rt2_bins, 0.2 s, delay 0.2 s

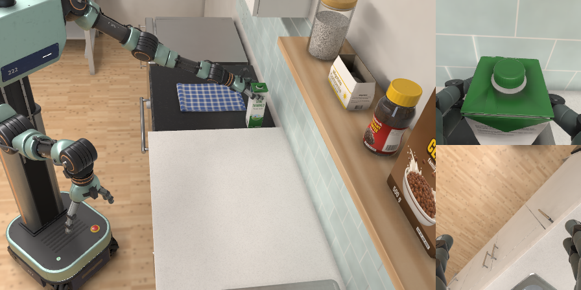R 655 -239 1163, 0 0 -100, 0 100 0, 126, tips 0 -75 146, 12 74 147, -12 74 147. L 629 765 1043, 65 63 -43, 70 -72 0, 61, tips 0 39 145, 12 -39 146, -12 -39 146. Camera 1348 -702 2194, -38 62 -68, 80 59 9

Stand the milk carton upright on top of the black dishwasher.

0 128 128 128 128 128 128 0 128 128 128 128 128 128 128 128 128 128 128 127 128 128 128 138 128 150 134 128 111 131 128 111 131
